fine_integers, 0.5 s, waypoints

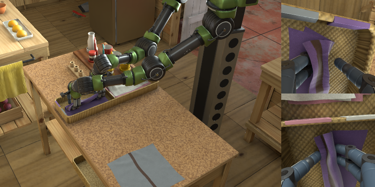R 644 17 31, 2 11 -99, -27 96 10, 22, tips 0 -20 146, 12 19 147, -12 19 147. L 799 55 32, 19 -21 -96, 26 -93 26, 22, tips 0 20 146, 12 -19 147, -12 -19 147. Base. Camera 986 1447 1183, -31 -73 -61, -93 36 3
64435,1665,3065,-4213,30694,1640,2188,0,-1976,14581,1151,1927,14676,-1152,1916,14659,79884,5507,3201,28603,4218,2251,2155,0,1970,14573,1152,-1880,14651,-1151,-1909,14652,0,0,0

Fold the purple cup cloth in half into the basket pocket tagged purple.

64967,-897,4414,-4201,30219,515,810,0,-1226,14364,1152,1414,14561,-1152,1381,14575,80544,2939,3926,28154,4201,2577,1936,0,1779,14563,1151,-1754,14603,-1151,-1773,14607,-14,-1,2
